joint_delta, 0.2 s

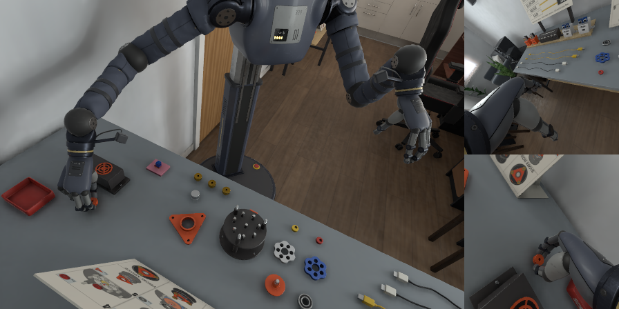R joints -25 52 33 78 63 -48 -12, 366 -683 21, 1 0 -100, 93 -36 1, 19, tips 15 30 124, 23 64 125, 7 63 125, -10 43 56, -22 42 51. L joints 43 8 -24 107 10 -108 27, 579 116 241, 0 0 -100, -100 0 0, 96, tips 15 12 123, 21 -106 124, 4 -106 125, -13 -107 122, -28 -104 102. Torso joints 788. Base. Camera 875 -556 675, -62 35 -70, 38 92 13

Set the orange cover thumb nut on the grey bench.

R501500498498500501499485t500502499i500498500m500499500r500500501l500500500 L500500500499500500500500 B500500500
